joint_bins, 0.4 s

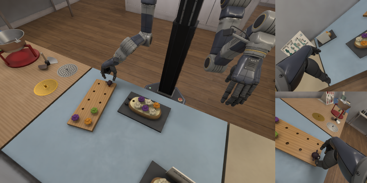R joints -6 12 -1 95 -35 -92 84, 483 -271 76, 21 6 -98, 19 -98 -2, 26, tips 15 18 125, 15 75 125, 6 43 75, -10 40 66, -22 39 60. L joints 16 35 4 114 11 -114 -13, 470 295 269, 0 0 -100, -100 0 0, 96, tips 15 12 123, 21 -106 124, 4 -106 125, -13 -107 122, -28 -104 102. Torso joints 645. Base. Camera 926 132 663, -57 -27 -78, -45 89 2

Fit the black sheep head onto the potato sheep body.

127 124 127 119 126 137 137 67 128 128 128 128 128 128 128 128 128 128 128 128 128 128 128 128 128 128 128 128 128 128 255 128 128 128 128 128 128 128 128 128 128 128 128 128 128 128 128 128 128 128
